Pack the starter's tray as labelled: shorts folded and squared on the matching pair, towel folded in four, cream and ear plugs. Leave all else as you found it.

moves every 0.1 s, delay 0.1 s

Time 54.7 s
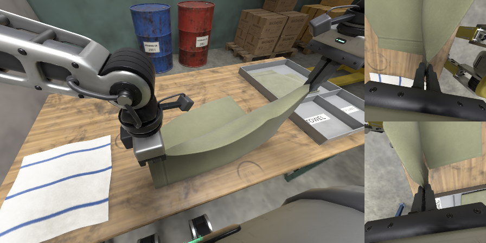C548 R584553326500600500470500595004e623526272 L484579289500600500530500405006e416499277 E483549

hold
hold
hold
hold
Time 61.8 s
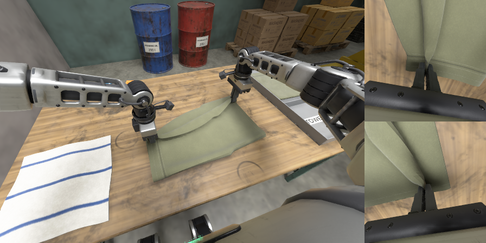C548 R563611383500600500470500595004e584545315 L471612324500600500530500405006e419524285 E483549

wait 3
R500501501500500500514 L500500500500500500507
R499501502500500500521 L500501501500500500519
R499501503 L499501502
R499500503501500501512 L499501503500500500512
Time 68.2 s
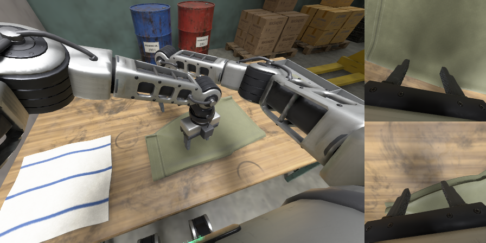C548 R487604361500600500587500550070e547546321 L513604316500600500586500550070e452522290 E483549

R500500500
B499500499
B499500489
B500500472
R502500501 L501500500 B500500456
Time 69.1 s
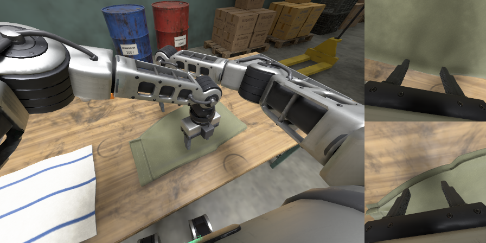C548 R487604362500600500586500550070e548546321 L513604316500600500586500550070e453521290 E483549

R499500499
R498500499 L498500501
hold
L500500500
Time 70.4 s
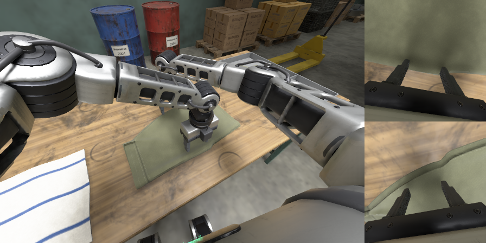C548 R487609361500600500586500550070e547549321 L513609316500600500587500550070e453526290 E483549

R501512497 L500511501e499513501
R501512497 L500510500
R501510498 L500509500
R501507498 L501507499
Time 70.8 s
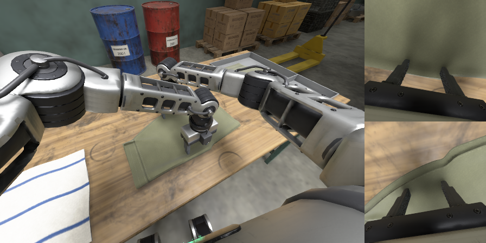C548 R488613359500600500586500550070e548551320 L513613316500600500586500550070e453529290 E483549

R501507498 L501506498e499509500
L500504499
hold
hold
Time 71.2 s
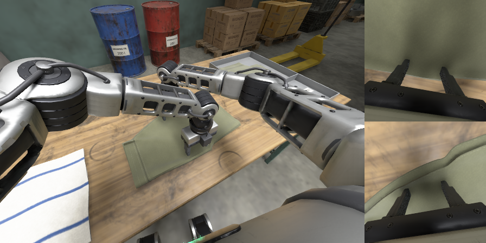C548 R488614359500600500586500550070e548551320 L513614316500600500586500550070e452531290 E483549

hold
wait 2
L500500501
hold
hold
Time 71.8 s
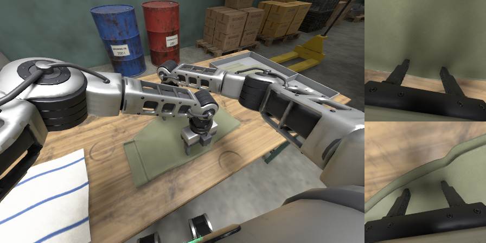C548 R488614359500600500586500550070e548551320 L513614316500600500586500550070e452531290 E483549

R500502500500500500490 L500502501500500499490
R500502500500500500490 L500503501500500500490
R500502500500500500490 L499502500500500500494
R500502500500500500494
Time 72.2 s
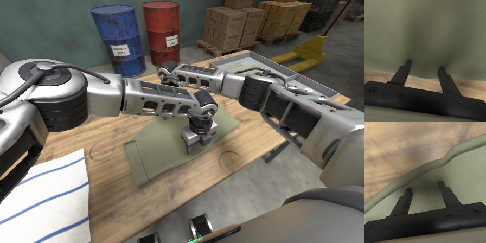C548 R488615359500600500586500550058e548551320 L513615316500600500586500550058e452531290 E483549

hold
hold
R500502500500500500493 L500501501500500500492
hold
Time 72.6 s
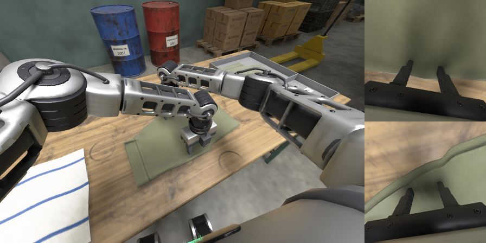C548 R488615359500600500586500550048e548551320 L513615316500600500586500550046e452531290 E483549

L500501500500500500503
hold
R500502500500500500492 L500502501500500500490
L500502501500500500490
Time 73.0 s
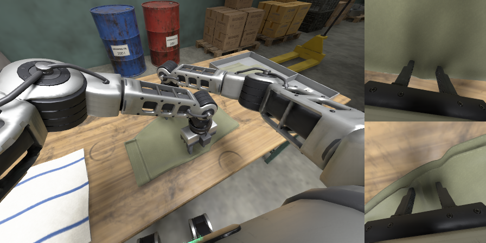C548 R488615359500600500586500550040e548551320 L513615317500600500586500550049e452531290 E483549

L500502500500500500490
hold
R500502501499500500493 L499502500500500500493
hold
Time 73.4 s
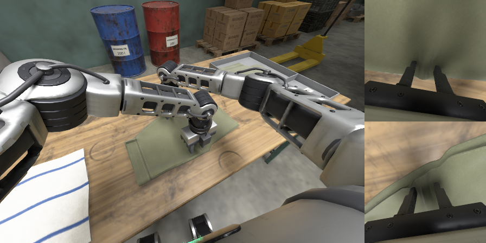C548 R488615359500600500586500550033e548551320 L513615317500600500586499550037e452531290 E483549

L500502500
hold
R501503500500500500493 L500502500500500500493
hold
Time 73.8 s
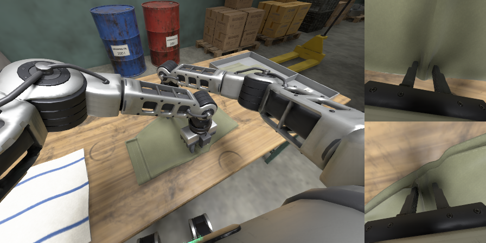C548 R488615359500600500586500551026e548551320 L513615317501600501586499551027e452531290 E483549

hold
hold
R501503500500500500492 L500502500499500501492
hold
R501503501
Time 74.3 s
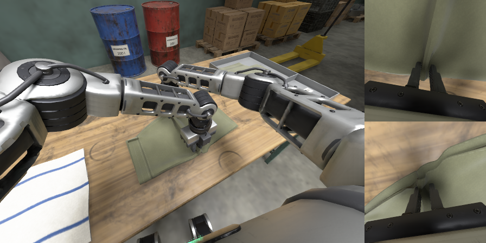C548 R488615359500600500586500551019e548552320 L513614317500600500586500551019e453532290 E483549

hold
R501503500500500499493 L500502499500500500492
hold
hold
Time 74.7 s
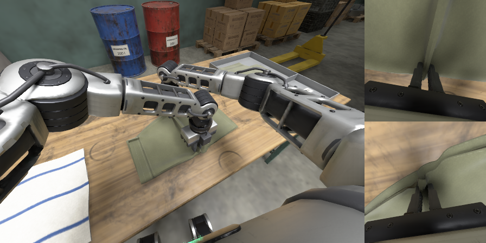C548 R488614359500600500586500551014e548551320 L513614317500600500586500551013e452531290 E483549

L500503500
R501503500500500500493 L500503500500501500494
R501503501500500500493 L501503499
R501504501
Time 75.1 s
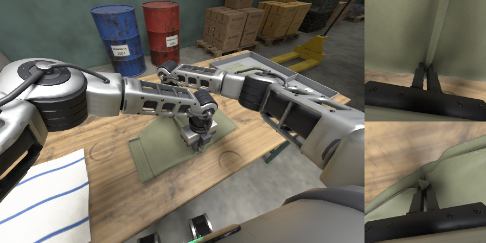C548 R488614359500600500586500551009e548551320 L513614317500600501586500550008e452531290 E483549

L501504499499500500500
hold
L500504499
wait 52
R501501501 L500501499
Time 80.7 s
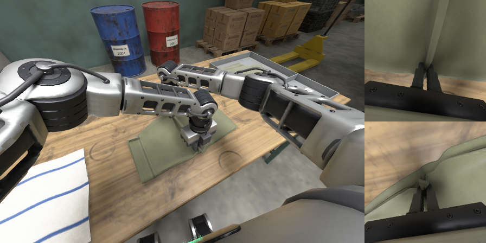C548 R488614359500600500586500551009e548551320 L513614317500600501586500551008e452531290 E483549

R501498500 L500499499
R501494500 L500495499
R500490500 L500491498
R500488501 L500489499
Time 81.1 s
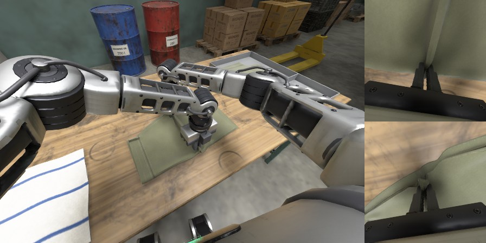C548 R488612359500600500586500551009e549550320 L513612317500600500586500551007e452530290 E483549

R500487501 L500488500
R500487500 L501487500
R500486500 L501486500
R500486500 L500486500
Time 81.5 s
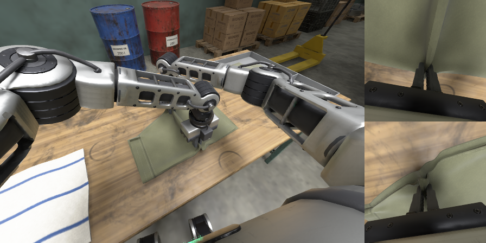C548 R488606359500600500586500551009e550548321 L513606317500600500586500550007e451526290 E483549

R500487500 L500486500
R500487500 L500487500
R501487501 L500487500
R500488501 L500488500
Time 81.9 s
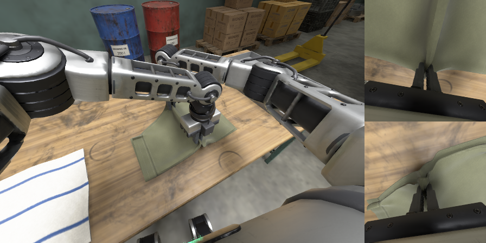C548 R488600359500600500586500551009e550545322 L513600317500600500586500550007e450523290 E483549

R500489501 L500489500
R500491500 L500491500
R500493500 L500493500
L501496500
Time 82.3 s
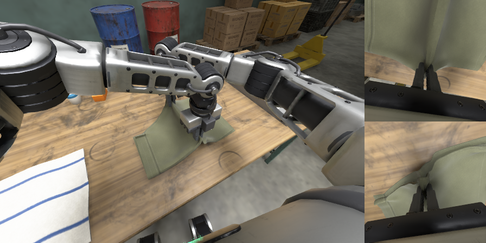C548 R488596359500600500586500551009e550543322 L513596317500600500586500550007e449521290 E483549

hold
hold
R500500500
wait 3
R499500501
hold
hold
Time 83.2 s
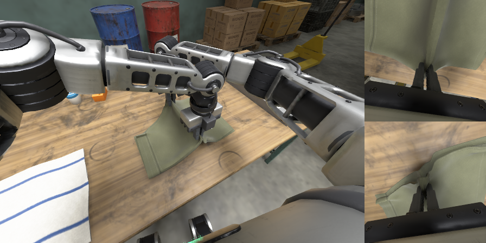C548 R488596359500600500586500551009e550543322 L513596317500600500586500550007e449521290 E483549

hold
R500496500 L500496499
R499491500 L500492499
R499488500 L499490499
R498488500 L500489499
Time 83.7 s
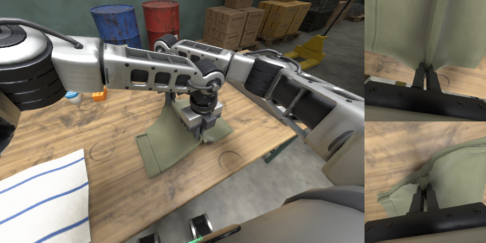C548 R488594359500600500586500551009e550542322 L513593317500600500586500550007e449519290 E483549

R499487501 L500488499
R500485502 L500486499
R500484501 L501485499
R499484500 L501484499
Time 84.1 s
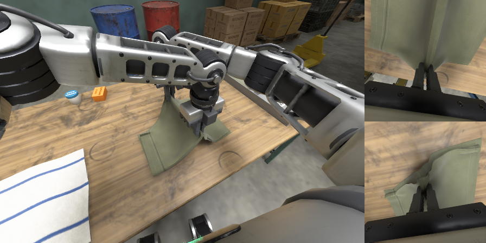C548 R488588359500600500586500551009e550539323 L513588317500600500586500550007e448516289 E483549

R498484500 L501484499
R499483500 L501483499
R499482500 L500481499
R499482499 L500481498
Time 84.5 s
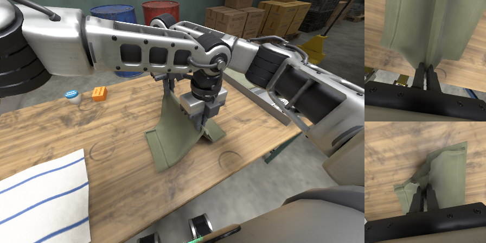C548 R488581359500600500586500551009e549535323 L513581317500600500586500551007e448512288 E483549

R498481499 L500481498
R498480499 L500481498
R498479499 L499480498
R497479500 L498480498
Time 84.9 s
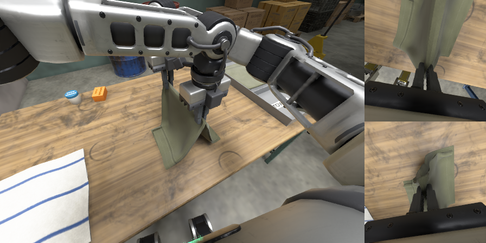C548 R487573358500600500586500551009e548531323 L513572316500600500586500550007e447508287 E483549

R497479500500501500500 L499480498
R498480500 L500480498
R499481501e499484499 L499482497499501500500
R498482501500501501500 L498483496
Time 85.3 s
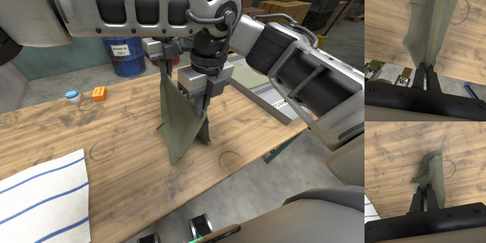C548 R486564358500600500586500550009e547526323 L512564316500600500586500550007e446504286 E483549

R498483501e498483499 L498484497500502499500
R499483501500502500500 L498484497
R499483501501502500500e497485498 L497484498499502500500
R498485500 L497485498
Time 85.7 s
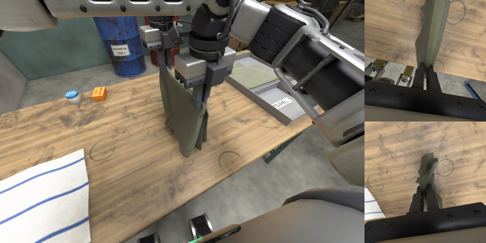C548 R486557358500600499588500548009e546519323 L511557315500600501587500548007e445501285 E483549

R498486500501501500500 L497486499499501500500
R498487499500502500500e498489498 L498487500499501499500
R499489499 L498489500
R500491500e500490498 L498491500500501500500
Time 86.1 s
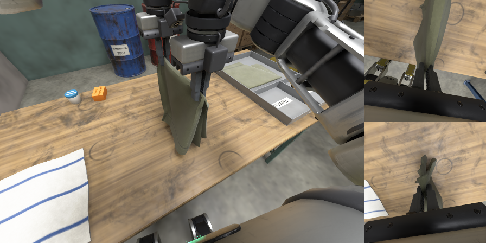C548 R485551358500600500588500547009e545515322 L509551315500600500588500547007e444499284 E483549

R500495500 L498495500
L499497500
hold
hold
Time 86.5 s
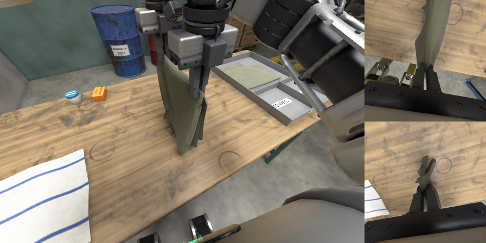C548 R485550358500600500589500547009e545514322 L509550315500600500589500546007e444498284 E483549

R500499500
hold
hold
hold
